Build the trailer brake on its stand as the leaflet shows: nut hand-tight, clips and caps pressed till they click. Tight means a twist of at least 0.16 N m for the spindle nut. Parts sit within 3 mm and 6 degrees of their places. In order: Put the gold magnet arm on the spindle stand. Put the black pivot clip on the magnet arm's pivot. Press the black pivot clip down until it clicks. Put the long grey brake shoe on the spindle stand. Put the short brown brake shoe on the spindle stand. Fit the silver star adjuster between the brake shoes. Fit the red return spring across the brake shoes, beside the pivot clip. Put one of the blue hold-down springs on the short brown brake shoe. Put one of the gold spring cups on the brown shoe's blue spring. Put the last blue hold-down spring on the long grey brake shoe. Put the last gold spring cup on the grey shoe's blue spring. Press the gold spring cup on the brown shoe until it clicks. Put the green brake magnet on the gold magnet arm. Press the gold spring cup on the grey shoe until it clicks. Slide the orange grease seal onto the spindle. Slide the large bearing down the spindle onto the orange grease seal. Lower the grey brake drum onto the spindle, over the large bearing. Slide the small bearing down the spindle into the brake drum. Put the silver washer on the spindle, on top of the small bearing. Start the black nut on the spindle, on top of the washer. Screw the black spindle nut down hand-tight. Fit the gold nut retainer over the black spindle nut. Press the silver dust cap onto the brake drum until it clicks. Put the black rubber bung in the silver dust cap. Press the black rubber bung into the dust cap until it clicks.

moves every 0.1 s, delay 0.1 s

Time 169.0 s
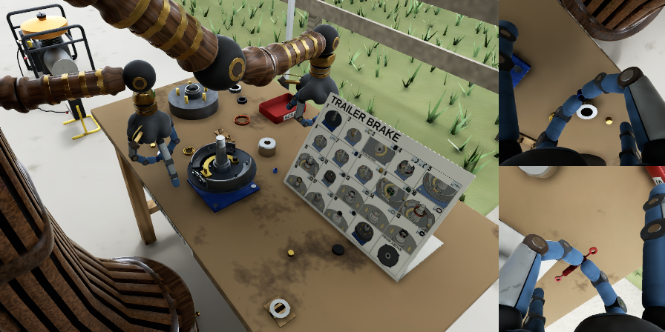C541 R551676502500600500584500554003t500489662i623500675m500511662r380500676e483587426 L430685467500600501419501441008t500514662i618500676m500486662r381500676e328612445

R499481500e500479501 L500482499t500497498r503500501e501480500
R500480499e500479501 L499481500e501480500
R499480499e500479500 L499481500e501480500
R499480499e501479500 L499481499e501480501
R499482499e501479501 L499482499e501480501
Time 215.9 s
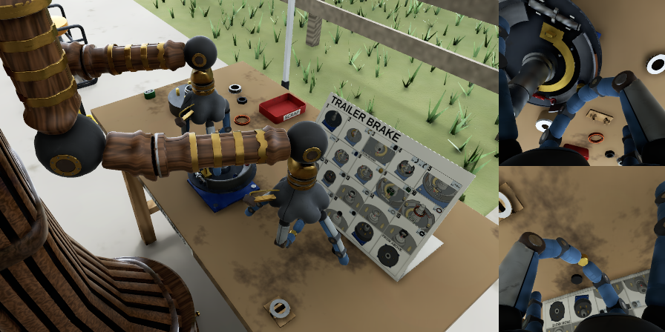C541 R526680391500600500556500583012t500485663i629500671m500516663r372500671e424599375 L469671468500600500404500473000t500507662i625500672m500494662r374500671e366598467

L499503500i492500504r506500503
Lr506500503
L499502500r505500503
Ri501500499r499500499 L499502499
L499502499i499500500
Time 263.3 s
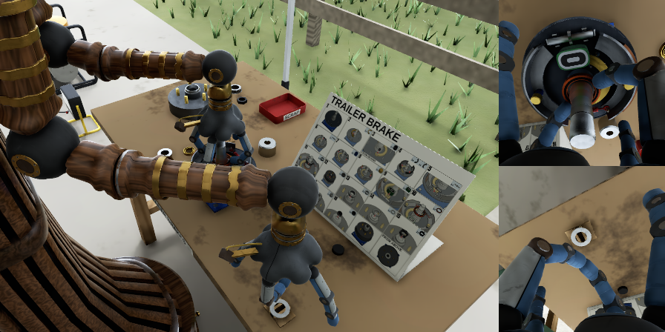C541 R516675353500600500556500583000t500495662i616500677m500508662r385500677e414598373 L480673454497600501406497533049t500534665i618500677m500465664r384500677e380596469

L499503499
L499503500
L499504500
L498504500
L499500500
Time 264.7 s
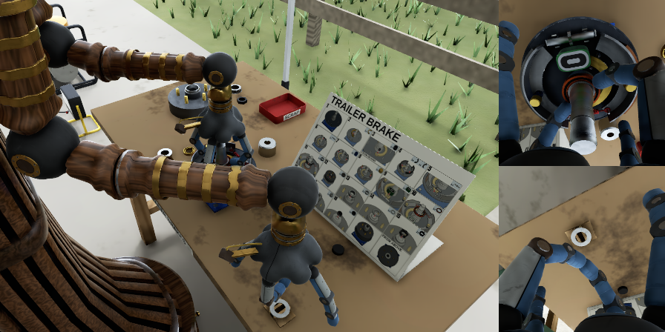C541 R516675353500600500556500583000t500495662i616500677m500508662r385500677e414598373 L480674453497600501406497533050t500534665i618500677m500465664r384500677e380596469

L498501500t500503504m500497504
Lt500503505m500496505
Lt500505507i505500497m500493509r494500497
Lt500506507i516500491m500493510r482500491
Lt500504504i520500487m500496506r480500488
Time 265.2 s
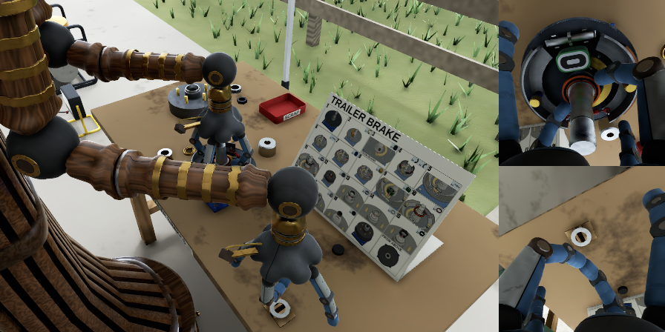C541 R516675353500600500556500583000t500495662i616500677m500508662r385500677e414598373 L480674453497600501406497533059t500538671i618500676m500460671r384500676e379597469

Li519500487r482500488
Li513500490m500501499r487500490
Lt500502501i508500493r490500492
L499500500i504500496
L500498500i503500498r497500497
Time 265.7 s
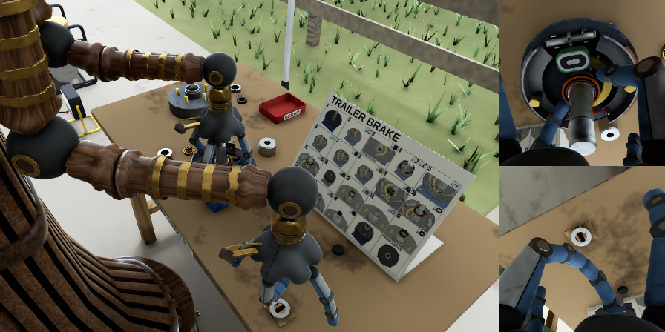C541 R516675353500600500556500583000t500495662i616500677m500508662r385500677e414598373 L480674453497600501406497533067t500543676i643500660m500456676r358500660e379597469

L499495500
L499493500r499500499
L499493500
L499495500
hold
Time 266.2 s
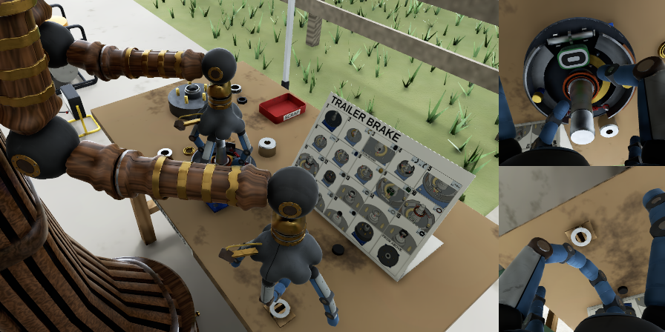C541 R516675353500600500556500583000t500495662i616500677m500508662r385500677e414598373 L480671453497600501406497533068t500544677i646500658m500456676r354500657e379597469

hold
L499495501
L499488501
L498479503
L496472506
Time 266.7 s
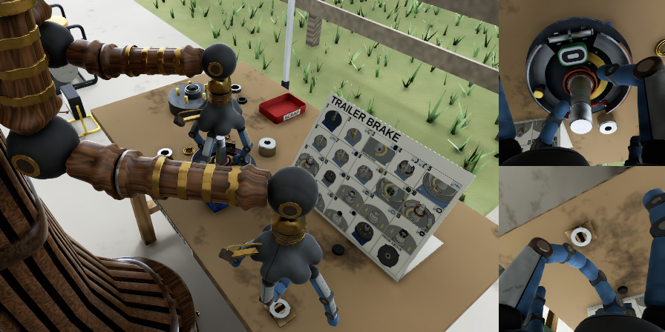C541 R516675353500600500556500583000t500495662i616500677m500508662r385500677e414598373 L480668454497600501406497533068t500544677i646500658m500456676r354500657e379597469

L495469512
L494469519
L494474528
L494481536
L496489543500498500500
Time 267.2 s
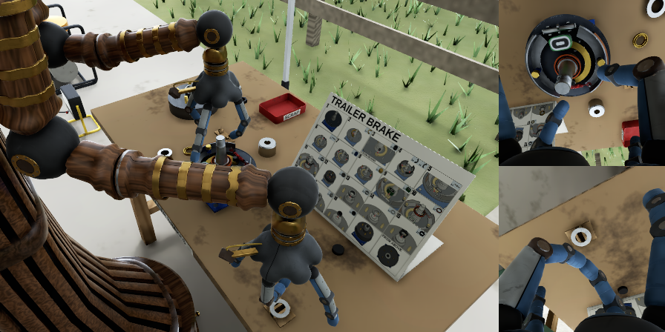C541 R516675353500600500556500583000t500495662i616500677m500508662r385500677e414598373 L478652462498600501406498533068t500544677i646500658m500456676r354500657e377597470

L498495546
L500499547500498500500
L501502548501497500500
L501504548501497500500
L501504548501497500500
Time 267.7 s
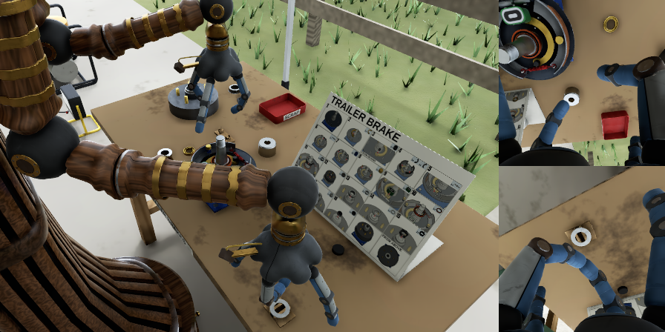C541 R516675353500600500556500583000t500495662i616500677m500508662r385500677e414598373 L478649487498600500405498530068t500544677i646500658m500456676r354500657e378597474

L502503548501497499500
L501504549500497499500
L502503549500497499500
L502503549501497499500
L502503548501497499500
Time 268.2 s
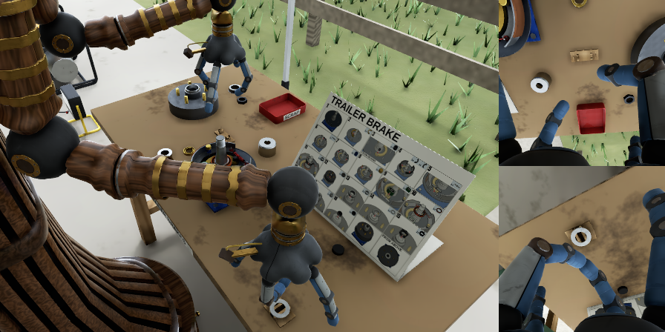C541 R516675353500600500556500583000t500495662i616500677m500508662r385500677e414598373 L480651515499600500403499525068t500544677i646500658m500456676r354500657e384595481

L502504547500497500500
L503503546501497499500
L502503547501497499500
L501503547501497499500
L501504547501498499500
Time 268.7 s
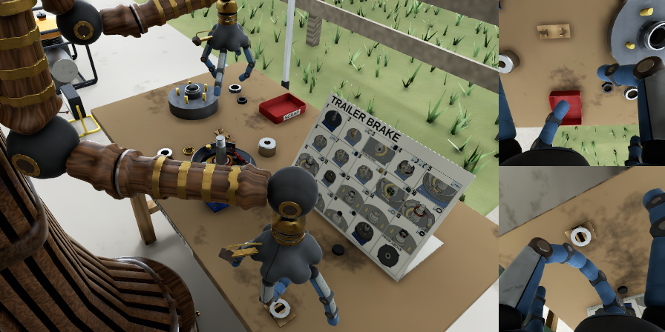C541 R516675353500600500556500583000t500495662i616500677m500508662r385500677e414598373 L482653541499600500402499520068t500544677i646500658m500456676r354500657e392591492

L501506546501498499500
L501507546
L501508547501499500500
L501509546
L500510546
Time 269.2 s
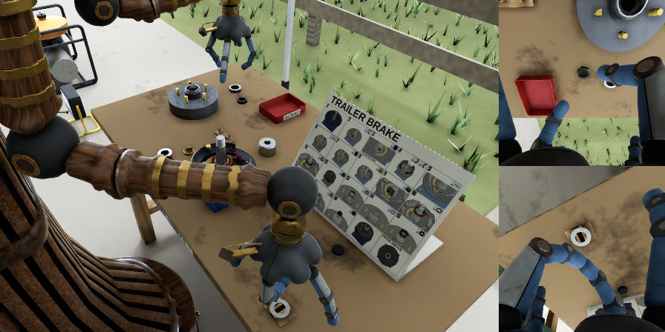C541 R516675353500600500556500583000t500495662i616500677m500508662r385500677e414598373 L484656567500600499401500517068t500544677i646500658m500456676r354500657e401583506

L500510545
L500509540501500499500
L500507532
L500505523
L500503514
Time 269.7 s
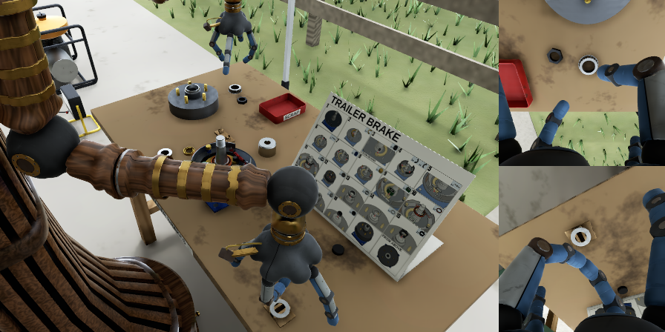C541 R516675353500600500556500583000t500495662i616500677m500508662r385500677e414598373 L485661590500600499401500516068t500544677i646500658m500456676r354500657e410569522

L499502506
hold
hold
hold
Lt500509503i495500504m500491503r505500504
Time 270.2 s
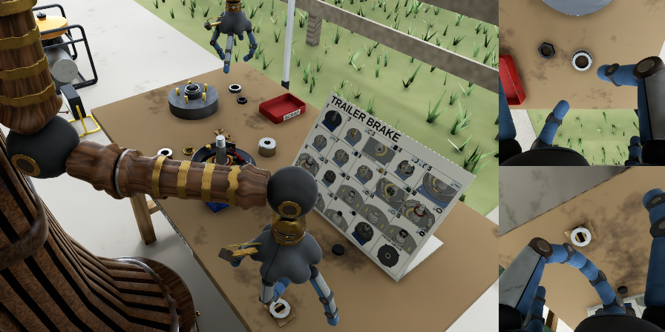C541 R516675353500600500556500583000t500495662i616500677m500508662r385500677e414598373 L485662594500600500401500516068t500544677i646500658m500456676r354500657e412566524

Lt500527507i484500512m500470507r516500512
Lt500551505i472500517m500454505r528500518
L499500500t500551499i470500516m500446499r530500517
Lt500536496i479500510m500461496
Lt500517496m500479496
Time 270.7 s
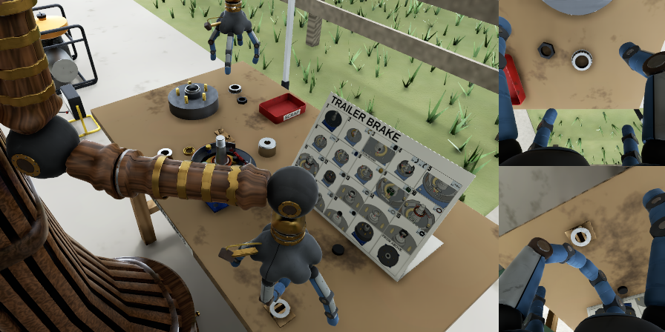C541 R516675353500600500556500583000t500495662i616500677m500508662r385500677e414598373 L485662594500600500401500516162t500593683i620500674m500411683r380500674e412566524

hold
hold
hold
L499502499t500494500i497500500m500502500r504500500
L499504499t500488500i491500500m500508500r509500500
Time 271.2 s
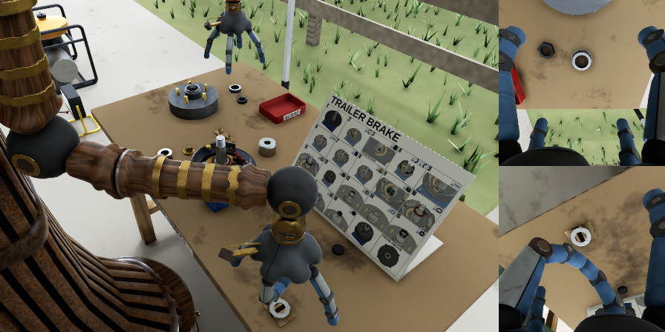C541 R516675353500600500556500583000t500495662i616500677m500508662r385500677e414598373 L485662594500600500401500516195t500610679i610500679m500391679r389500679e412566524

L500505499t500489500i488500500m500511500r512500500
L500505499t500492500i489500500m500511500r511500500
L499505498t500495500i489500500m500511500r511500500
L499504499t500495500i489500500m500511500r511500500
L499503499t500495500i489500500m500511500r511500500
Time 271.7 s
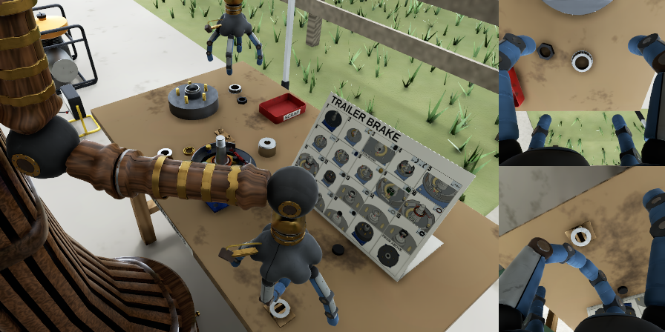C541 R516675353500600500556500583000t500495662i616500677m500508662r385500677e414598373 L485665594500600500401500516171t500595679i594500679m500405679r406500679e413565525

Lt500494500i489500500m500511500r512500500
Lt500493500i489500500m500511500r512500500
Lt500492500i488500500m500511500r512500500
Lt500491500i488500500m500511500r512500500
Lt500491500i488500500m500511500r512500500
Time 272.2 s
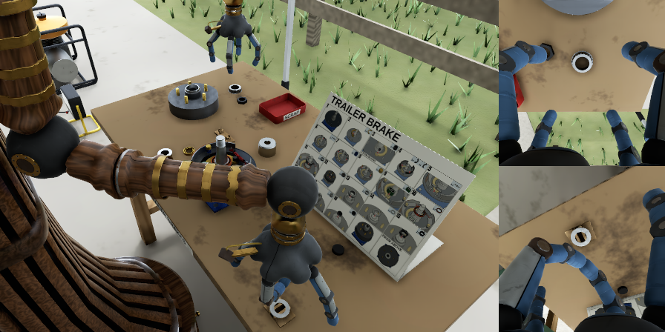C541 R516675353500600500556500583000t500495662i616500677m500508662r385500677e414598373 L485665594500600500401500516143t500585679i577500679m500422679r424500679e413565525

Lt500491500i488500500m500512500r512500500
Lt500491500i488500500m500512500r512500500
Lt500491500i488500500m500512500r512500500
Lt500489500i488500500m500513500r512500500
Lt500488500i488500500m500513500r512500500
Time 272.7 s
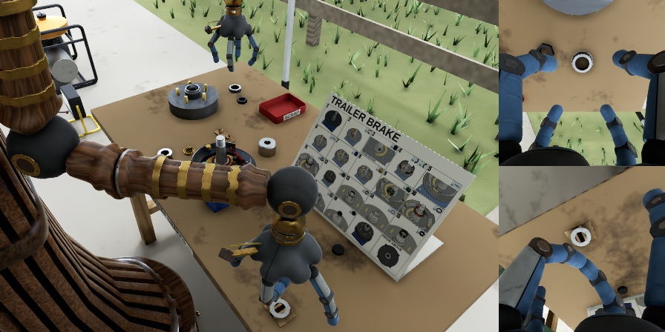C541 R516675353500600500556500583000t500495662i616500677m500508662r385500677e414598373 L485665594500600500401500516111t500570679i559500679m500440679r442500679e413565525

Lt500488500i494500500m500512500r505500500
Lt500487500i494500500m500506500r506500500
L499503500t500487500i496500500m500504500
R499500499e500506500 L499506500t500496499i493500499m500507498r507500499e501505501
Re500511500 L499509499t500498500i499500500m500501500r501500500e500511500
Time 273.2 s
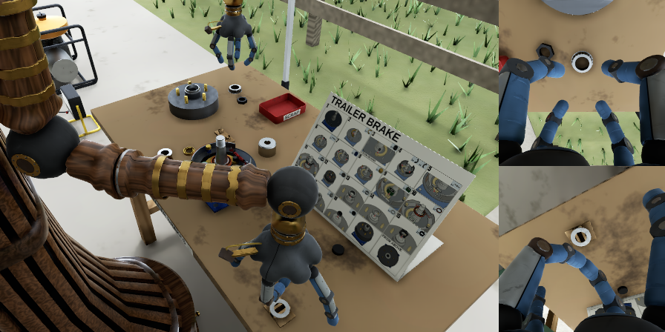C541 R516675353500600500556500583000t500495662i616500677m500508662r385500677e414598373 L485666594500600500401500516077t500550679i547500679m500454679r454500679e413565525

R499500500e500514500 L499512499t500497499i498500499m500502499r502500499e500514500
Re501515500 L499514500t500488497i488500496m500511496r512500496e500514501
Re501517500 L499517499t500497500i501500500m500498500r499500500e500517501
Re502519500 L499519499e501518500
R500500499e502520500 L499520499e501519500
